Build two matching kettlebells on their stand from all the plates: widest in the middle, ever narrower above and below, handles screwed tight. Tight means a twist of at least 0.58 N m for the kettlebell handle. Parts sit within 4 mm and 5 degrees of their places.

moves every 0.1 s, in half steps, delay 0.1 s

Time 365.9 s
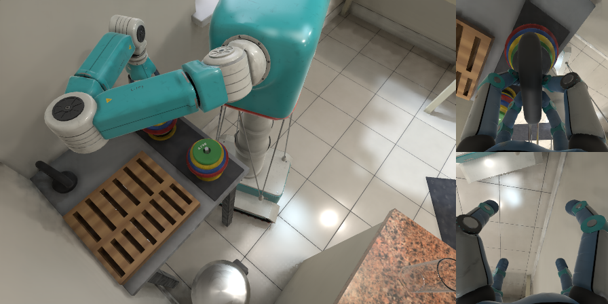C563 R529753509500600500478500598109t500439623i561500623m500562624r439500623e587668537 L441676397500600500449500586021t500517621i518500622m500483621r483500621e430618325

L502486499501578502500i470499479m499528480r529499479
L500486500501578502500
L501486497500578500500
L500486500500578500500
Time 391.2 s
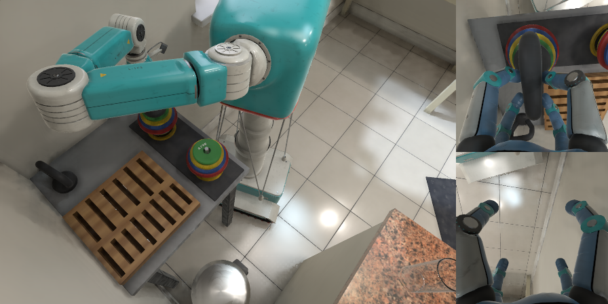C563 R529753509500600500478500598109t500439623i561500623m500562624r439500623e587668536 L440675396500600500600500491032t500523622i524500623m500478622r476500623e430602327

Lt500494498i488500496m500509496r513500495
hold
Li489500496
L500494500500506500500t500497499i491500497m500507498r510500496
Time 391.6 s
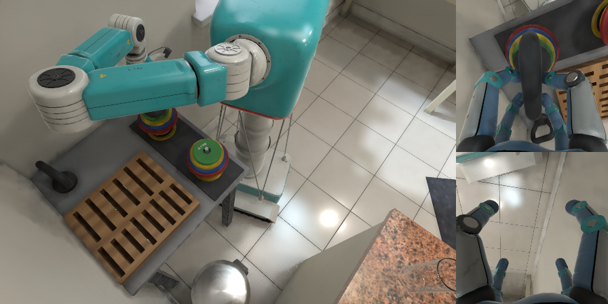C563 R529753509500600500478500598109t500439623i561500623m500562624r439500623e587668536 L440675396500600500596500472031t500522622i524500623m500478622r476500623e430602327

L500494500500528500500t500498499i492500497m500506498r509500497
L500494500499552503500i493500497m500505498
L500496500499564503500m500504498r508500497e499492503
L502496499500564500500i494500497
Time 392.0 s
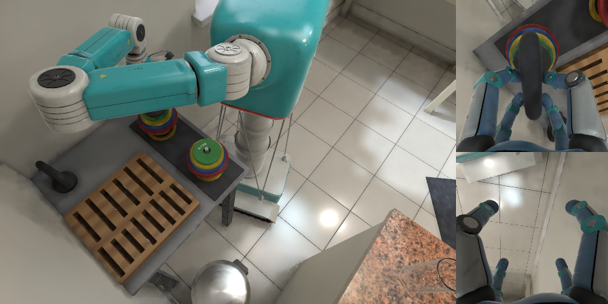C563 R529753509500600500478500598109t500439623i561500623m500562624r439500623e587668536 L440675396499600500585501448032t500523622i524500623m500478622r476500623e430602327

L502494499500564500500i492500497m500505498r509500496
L500494500500566500500t500497499i491500497m500507498r510500496
L500494500500566500500t500496499i489500496m500508497r512500495
L502494499500566500500
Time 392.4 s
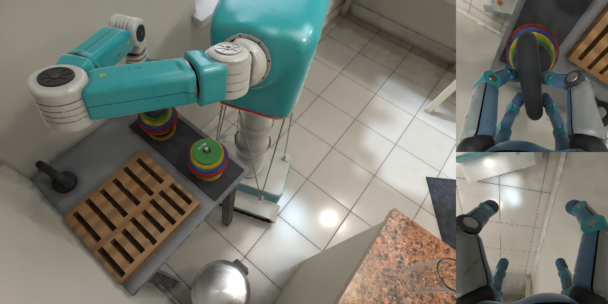C563 R529753509500600500478500598109t500439623i561500623m500562624r439500623e587668536 L440675397500600500552500415030t500522622i525500623m500478622r476500623e430602328

L503494501500568500500
L503494501500566500500t500499500i489500496m500505498r511500496
L502494499500544500500t500501500i491500497m500504499r509500497e501492502
Li492500497m500503499r508500497
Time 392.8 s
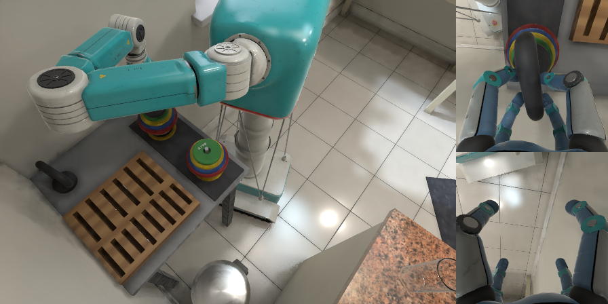C563 R529753509500600500478500598109t500439623i561500623m500562624r439500623e587668536 L440675397500600500510500401029t500521622i525500623m500479622r475500623e430603327

Lt500502500i493500497m500501499r507500497
Lm500501500
L502494499500506500500t500498500i492500497m500504499
L503494501500514500500t500495498i488500495m500508497r512500495
L502494499501520502500t500494498i485500494m500510496r514500495
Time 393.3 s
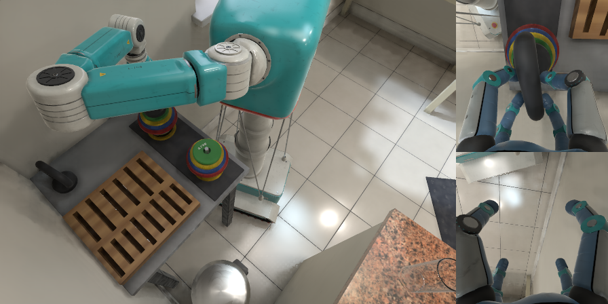C563 R529753509500600500478500598109t500439623i561500623m500562624r439500623e587668536 L440675397500600500507500400031t500523622i526500623m500478622r475500623e430602328

L502494499501516502500t500496498i487500495m500508497r513500495
L502492499500510500500t500498499i489500496m500506498r511500496
Lt500499499i490500496m500505498r510500496
Lt500499500i491500497m500504499r509500497
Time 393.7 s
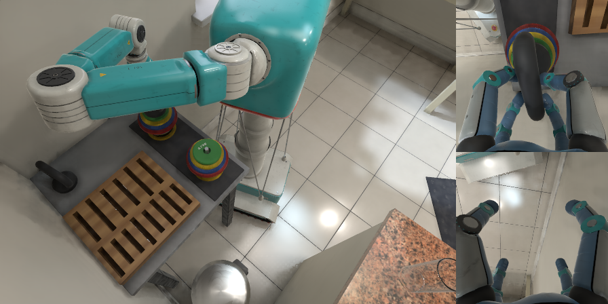C563 R529753509500600500478500598109t500439623i561500623m500562624r439500623e587668536 L440675397500600501500501400028t500520621i525500623m500479622r475500623e430602327

Lt500499500
L502492499500512500500i490500497m500505498r510500497
L502494499500518500500t500499500m500504498
Lt500500499i491500497m500503499r509500497
Lt500501500i492500497m500502499r507500497
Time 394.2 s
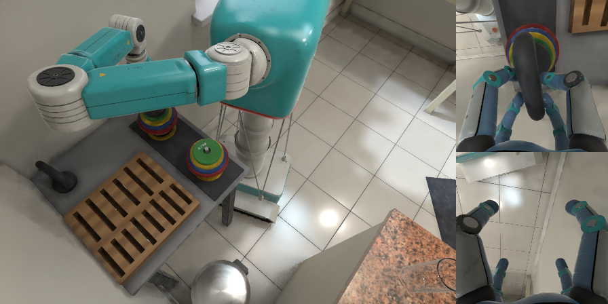C563 R529753509500600500478500598109t500439623i561500623m500562624r439500623e587668536 L440675397500600501495501400028t500521622i526500624m500479622r475500623e430602327

Li493500498m500501500r506500498
Li492500497m500503499r508500497
Lt500499500i491500497r509500497
L502492499500500500500t500503501i496500498m500499500r504500498
L503492501500492500500t500511502i506500500m500489501r494500500
L500490500500488500500t500517501i513500499m500483501r487500500
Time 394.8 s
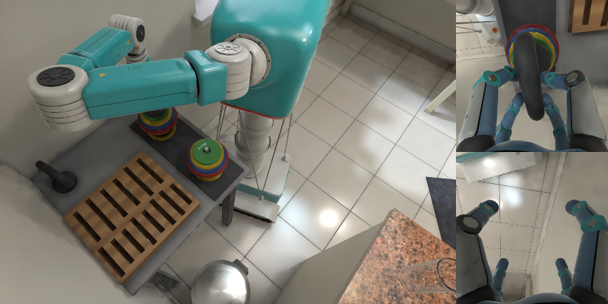C563 R529753509500600500478500598109t500439623i561500623m500562624r439500623e587668536 L440675397500600500497500400032t500523622i526500624m500478622r474500623e430602327

L500488500500486500500t500514501i514500500m500484501r486500500
L502492499500490500500t500508500i511500500r489500500
Li505500500r495500500
Li501500500
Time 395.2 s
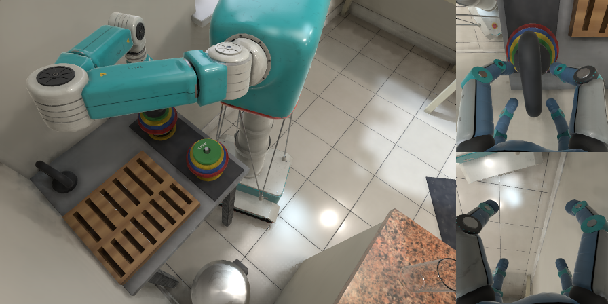C563 R529753509500600500478500598109t500439623i561500623m500562624r439500623e587668536 L440674397500600501505501400064t500539623i539500623m500462623r461500623e431601327

hold
L500498500
hold
L502492499
L502482499500498500500
L499468498498496501500
L496456497498496501500
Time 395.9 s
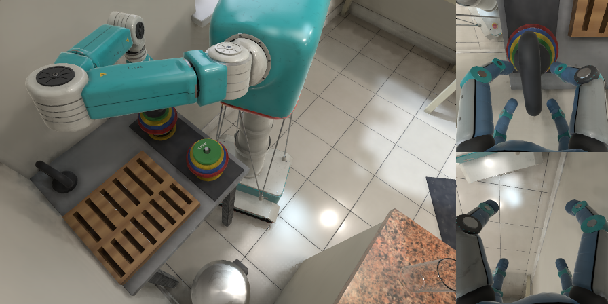C563 R529753509500600500478500598109t500439623i561500623m500562624r439500623e587668536 L440672397500600501506501400065t500539623i540500623m500461623r460500623e431601327

L486456491500490500500
L474472480500482500500
L461486469500474500500
L450492461500470500500
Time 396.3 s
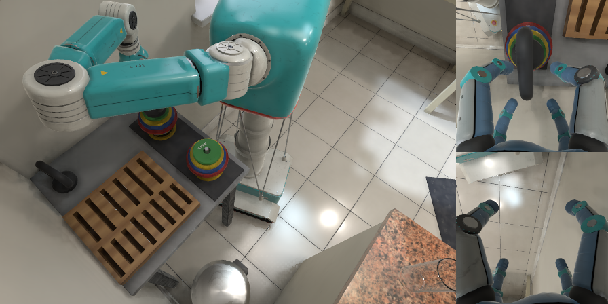C563 R529753509500600500478500598109t500439623i561500623m500562624r439500623e587668536 L437665395500600500514500401066t500539623i540500623m500461623r460500623e433597324

L443496458500468500500
L443500458500466500500e520496469
L444502459500466500500
L443500460498466501500
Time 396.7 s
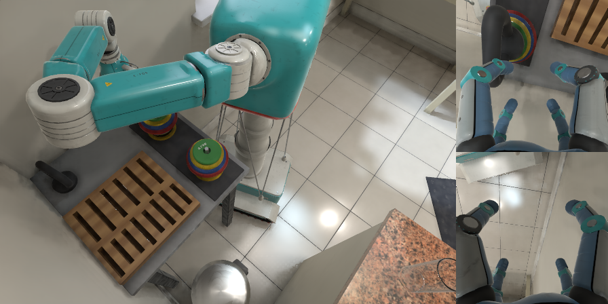C563 R529753509500600500478500598109t500439623i561500623m500562624r439500623e587668536 L425665386500600500537500407066t500539623i540500623m500461623r460500623e437596316

L444504459498466501500
L448508462500466500500
L452508465501468502500
L452510465501468502500
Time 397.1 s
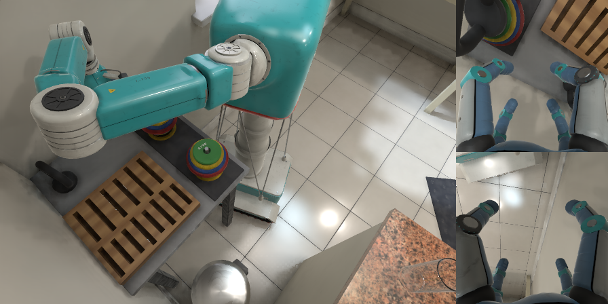C563 R529753509500600500478500598109t500439623i561500623m500562624r439500623e587668537 L413666377500600500559500420066t500539623i540500623m500461623r460500623e440597312

L451510463500466500500
L451514463500466500500
L452514465498468501500
L453514466498468501500
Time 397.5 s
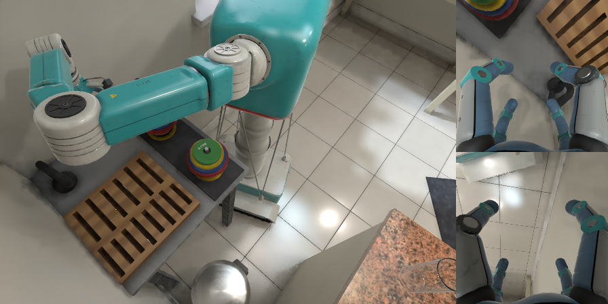C563 R529753509500600500478500598109t500439623i561500623m500562624r439500623e587668537 L402670369500600500578500437066t500539623i540500623m500461623r460500623e441599310

L453514466501466502500
L452514465501466502500e496504505
L452512465500466500500
L453512466500468500500
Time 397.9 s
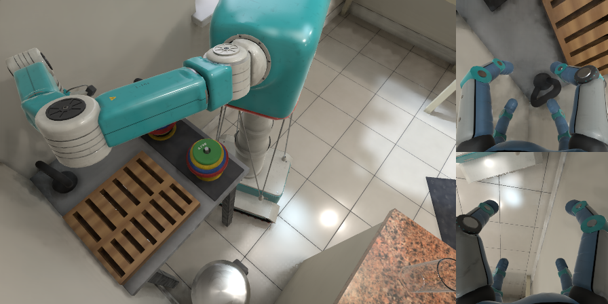C563 R529753509500600500478500598109t500439623i561500623m500562624r439500623e587668536 L392674361500600500591500459066t500539623i540500623m500461623r460500623e440601311

L452516465498466501500
L451516463498466501500
L451514463501466502500
L452514465501468502500
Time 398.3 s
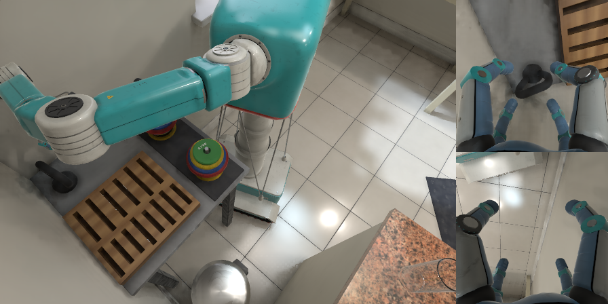C563 R529753509500600500478500598109t500439623i561500623m500562624r439500623e587668536 L381677353500600499599500483066t500539623i540500623m500461623r460500623e437604313

L452516465500468500500
L454516465500468500500
L458516468498466501500
L463518472499468503500
